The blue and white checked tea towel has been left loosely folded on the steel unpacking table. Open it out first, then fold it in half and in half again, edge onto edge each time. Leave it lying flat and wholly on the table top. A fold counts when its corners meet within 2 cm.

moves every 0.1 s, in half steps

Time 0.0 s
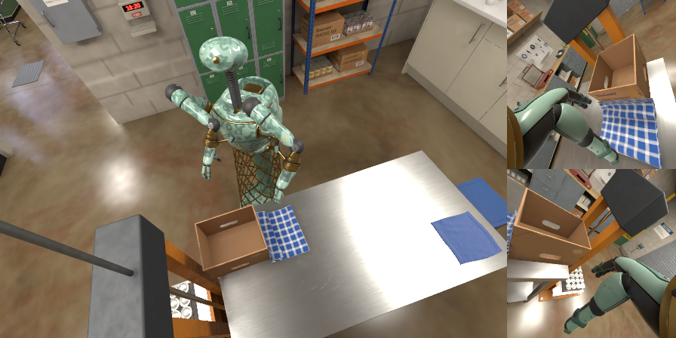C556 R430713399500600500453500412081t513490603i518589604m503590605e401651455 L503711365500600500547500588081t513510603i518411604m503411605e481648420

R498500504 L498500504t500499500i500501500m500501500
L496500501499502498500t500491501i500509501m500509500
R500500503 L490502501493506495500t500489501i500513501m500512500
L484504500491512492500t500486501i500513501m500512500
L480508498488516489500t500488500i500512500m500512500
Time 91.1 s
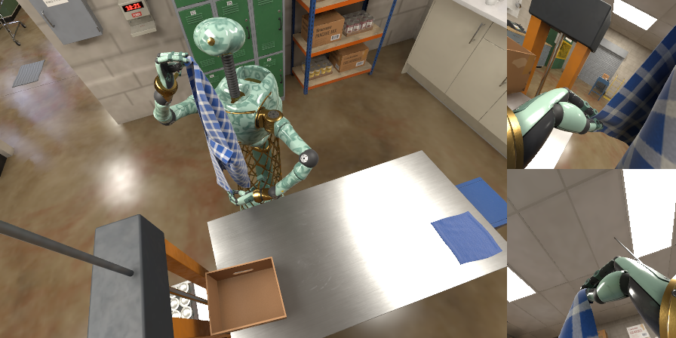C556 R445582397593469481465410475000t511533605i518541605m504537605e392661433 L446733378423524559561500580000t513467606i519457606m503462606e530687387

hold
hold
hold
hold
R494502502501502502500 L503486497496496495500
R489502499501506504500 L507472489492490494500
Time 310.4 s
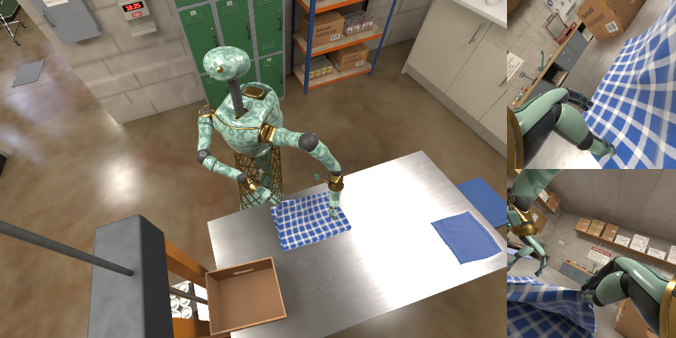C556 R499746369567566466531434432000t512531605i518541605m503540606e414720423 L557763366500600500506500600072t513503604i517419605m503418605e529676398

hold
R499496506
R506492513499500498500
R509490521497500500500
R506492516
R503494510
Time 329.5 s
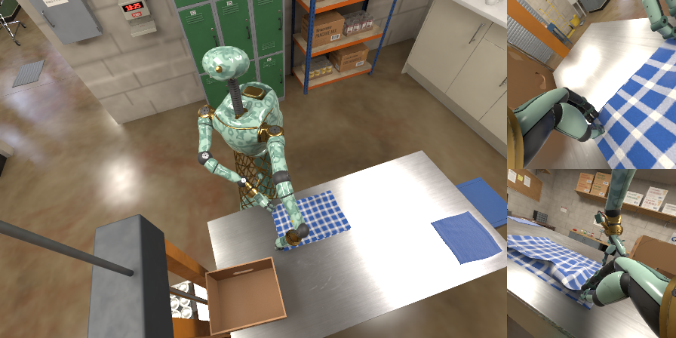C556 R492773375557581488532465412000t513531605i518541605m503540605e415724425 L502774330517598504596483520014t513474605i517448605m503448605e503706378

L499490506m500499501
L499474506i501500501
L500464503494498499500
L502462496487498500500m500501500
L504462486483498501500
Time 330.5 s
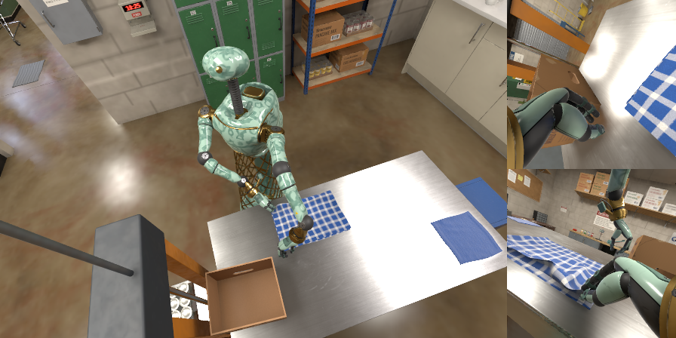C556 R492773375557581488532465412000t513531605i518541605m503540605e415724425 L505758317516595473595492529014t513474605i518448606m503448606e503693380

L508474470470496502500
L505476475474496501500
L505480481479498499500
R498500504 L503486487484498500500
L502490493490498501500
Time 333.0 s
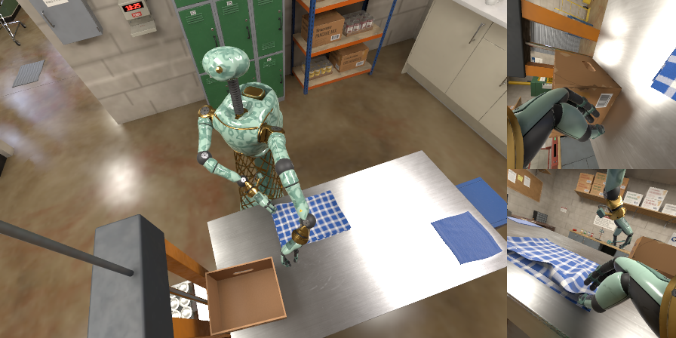C556 R492771375557581488532465412023t513522605i518557606m503557605e414723424 L507752308516587453595500532014t513474605i518448606m503448606e506691381

Rt500497500
Ri500501500
Ri500499500
Ri500499500
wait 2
R490482506t500492500i500509500m500508500
R481466508t500484500i500516500m500516500
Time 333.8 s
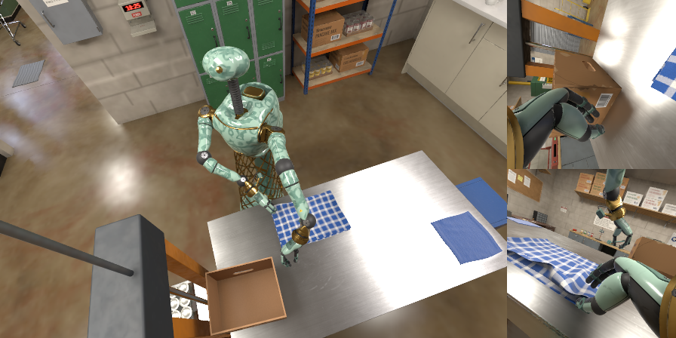C556 R492770376557581488531465412032t513517605i518561605m503562605e413721424 L508752308516587453595500532014t513474605i518448606m503448606e506691381

R471462509495498504500m500514500
R462466508488496507500
R455470506483494511500
R450476505480492517500t500499500
R448484507476490518500
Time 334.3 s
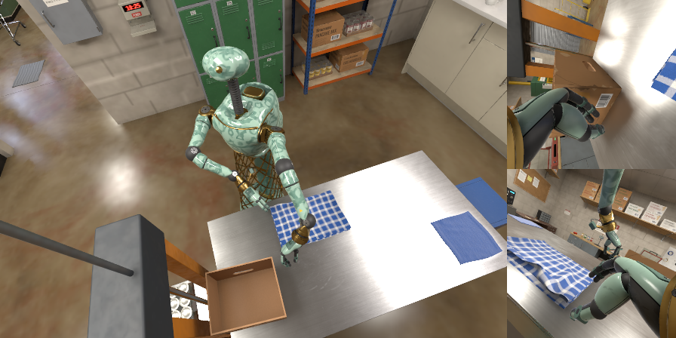C556 R481761376550584481539458418060t513503605i518575605m503575605e403711424 L507752308516587453595500532014t513474605i518448606m503448606e506691381

R448490507474488519500
R447492505473488520500
R447492505471490522500
R447492505472490523500
R448494507474488522500
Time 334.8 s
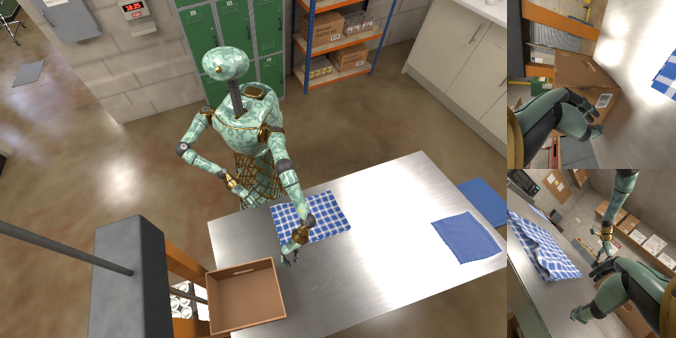C556 R466759376536586463556448435060t512503605i518575605m503576605e392707428 L507752308516587453595500532014t513474605i518448606m503448606e506691381

R449494504473488520500
R449494504473490520500
R447496505473490520500e464508522
R449498504473490520500e465512524
R449500501474490522500e468516527 Le500512497
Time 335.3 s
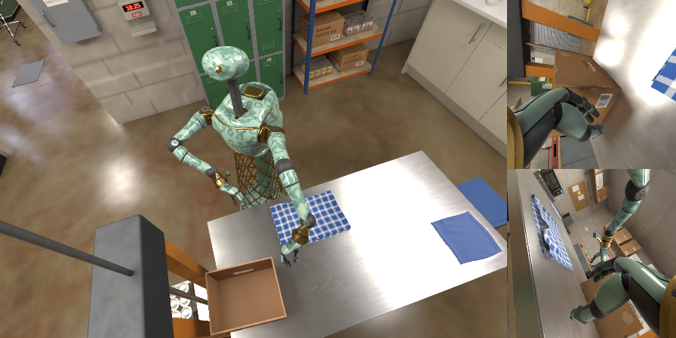C556 R451757376524579444572447456060t512503605i518575605m503576605e381707435 L507752308516587453595500532014t513474605i518448606m503448606e506691381

R450502500473490520500e469522528 Le502512496
R452504498473490520500e470530530
R452508498473490520500e473538533
R452508498473488520500e475546536
R457508499473488520500
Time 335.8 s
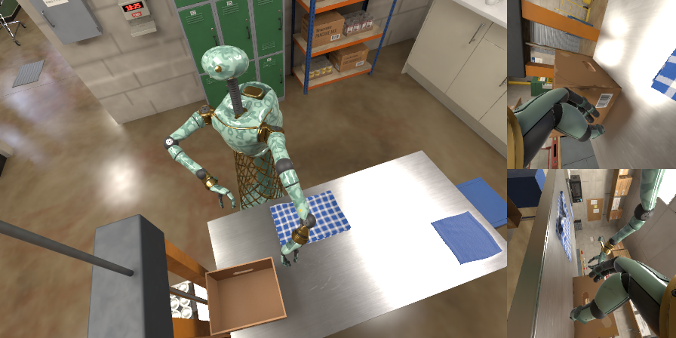C556 R438758375517567428585453476060t512503605i518575605m503576605e373715445 L507752308516587453595500532014t513474605i518448606m503448606e507691381

R466506500474490516500
R465506498477492516500e508620563
R453510497480494519500e524616560
R450508500475492520500e529580544
R452508498473492520500
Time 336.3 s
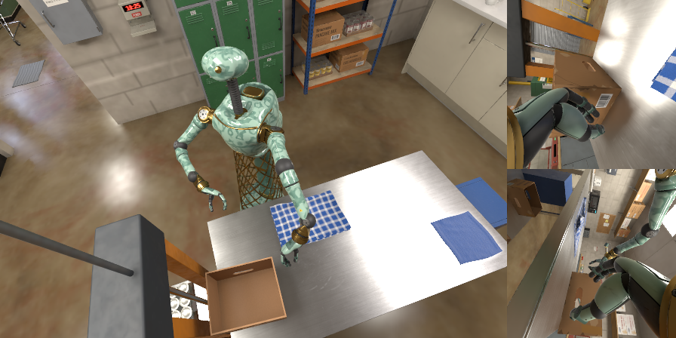C556 R425760373513551415594468495060t512503605i518575605m503576605e374740460 L507752308516587453595500532014t513474605i518448606m503448606e507691381

R451510494473492517500
R451514494474492516500
R454516494479492515500
R459518495486494512500
R465520495491498505500
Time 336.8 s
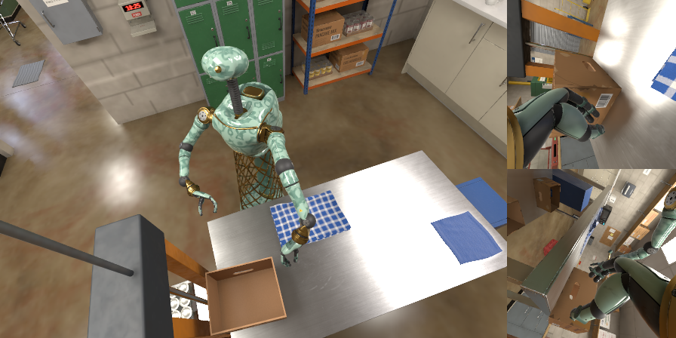C556 R412764370514535407598482508060t512503605i518575605m503576605e379746462 L507752308516587453595500532014t513474605i518448606m503448606e507691381

R471518496
R481514495
R489510499e498492486
R494504502e497492490
Re501498492
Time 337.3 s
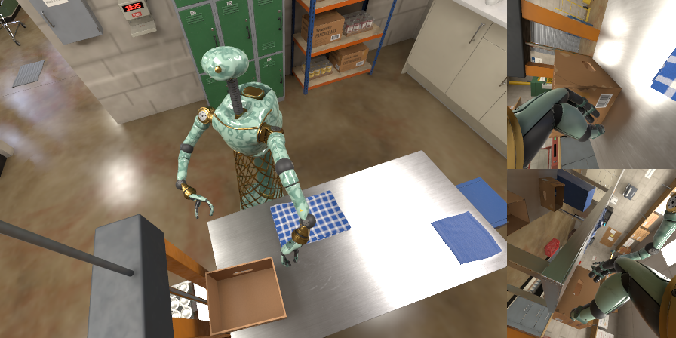C556 R407768369514533407598482509060t512503605i518575605m503576605e379746461 L507752308516587453595500532014t513474605i518448606m503448606e507691381

hold
hold
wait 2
R501500502
hold
hold
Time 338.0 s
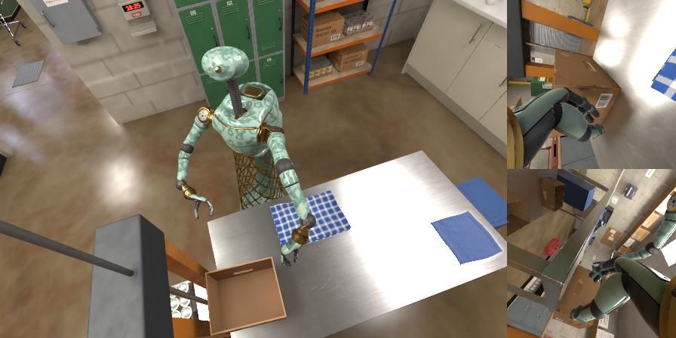C556 R407768369514533407598482508060t512503605i518575605m503576605e380746460 L507752308516587453595500532014t513474605i518448606m503448606e507691381

hold
L498480504497502500500t500506500i499494500m500494500
L497462503494504499500t500511500i499489500m500489500
L496446501490504498500
L493432498489506496500
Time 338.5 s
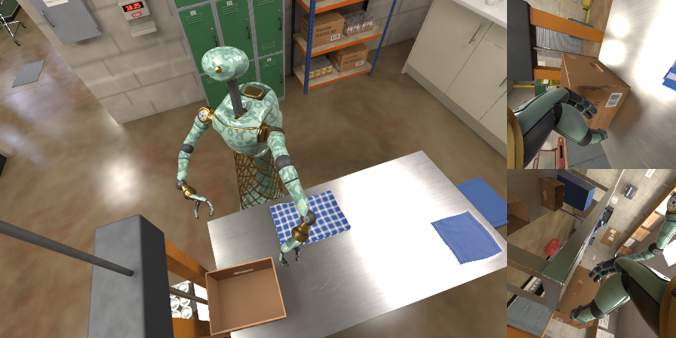C556 R407768369514533407598482508060t512503605i518575605m503576605e380746460 L507742307516584448596500529033t513483605i518438606m503438606e506687382

L485426494489506496500
L474428488487508497500
L461442481486508496500
L448462478487508497500
L447490477489506499500
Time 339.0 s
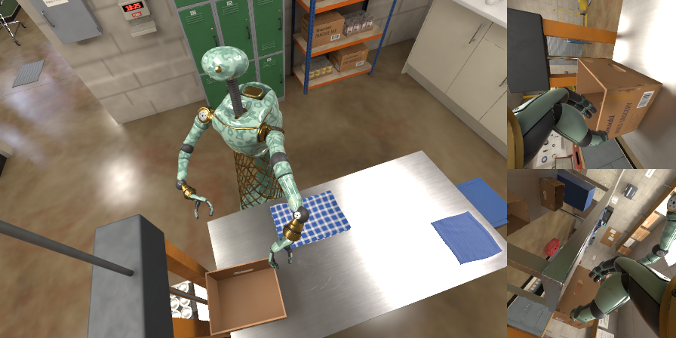C556 R407768369514533407598482508060t512503605i518575605m503576605e380746460 L497727300514577438597500522035t513485605i517437606m503437606e502684383

L451516476490504498500
L468534480493504498500
L481542487
L492542496
L498538504
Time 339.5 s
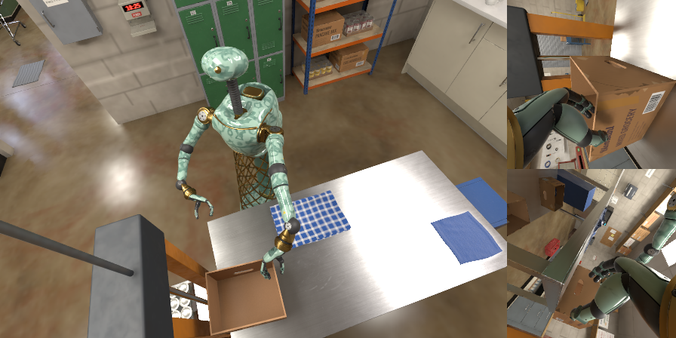C556 R407768369514533407598482508060t512503605i518575605m503576605e379746460 L491737294514575435598500520035t513485605i517437606m503437606e500695379

L499528508
L499518511
L499508511
hold
hold
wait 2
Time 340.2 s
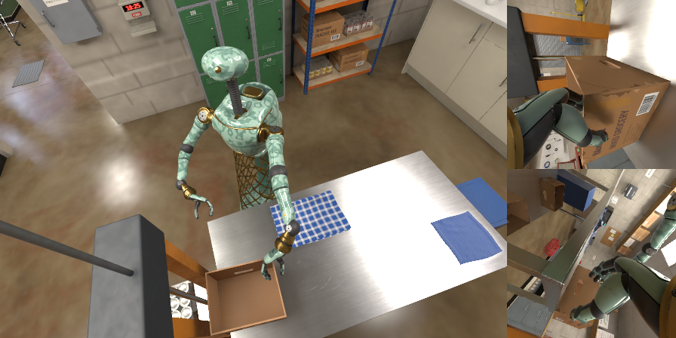C556 R407768369514533407598482508060t512503605i518575605m503576605e379746460 L491741294513575435598500520035t513485605i517437606m503437606e501698379

Lt500494500i500508500m500506500
hold
Lt500494500i500508500m500506500
Lt500495499i500508499m500506499
Lt500495500i500508500m500506500
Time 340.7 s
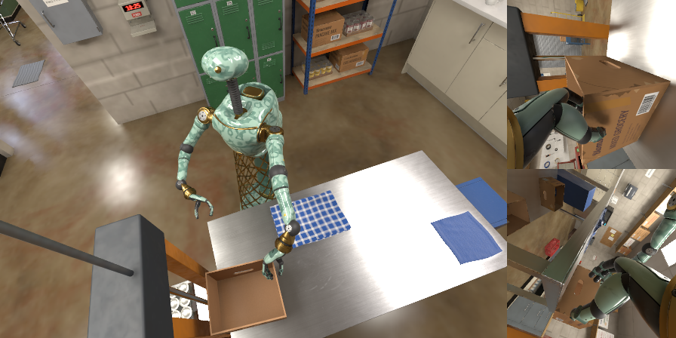C556 R407768369514533407598482508060t512503605i518575605m503576605e380746460 L491741294514575435598500520018t513477604i517448606m503445605e501698379

Lt500496500i500507500m500506500
Lt500497500i500507500m500505500
Lt500496500i500507499m500506499
Lt500495500m500506500
Li500502499m500505500
